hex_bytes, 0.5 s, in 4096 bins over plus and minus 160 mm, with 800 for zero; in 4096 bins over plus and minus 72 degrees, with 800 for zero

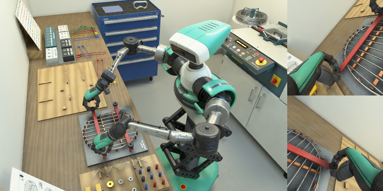R -277 901 1004, -1 100 -1, -98 -1 -21, 21, tips 15 29 124, 24 66 125, 6 65 124, -10 42 56, -22 41 51. L -173 899 702, 1 100 0, 100 -1 -3, 22, tips 16 -30 124, 23 -66 124, 6 -67 124, -10 -42 56, -22 -41 51. Base. Camera 965, 1 63 78, 100 -1 0

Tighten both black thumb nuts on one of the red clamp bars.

7FB8098007FC7FED7DED88008008008008008008008008008008008008008008007F88007FE8087F7D82EDD800800800800800800800800800800800800800800800800800800
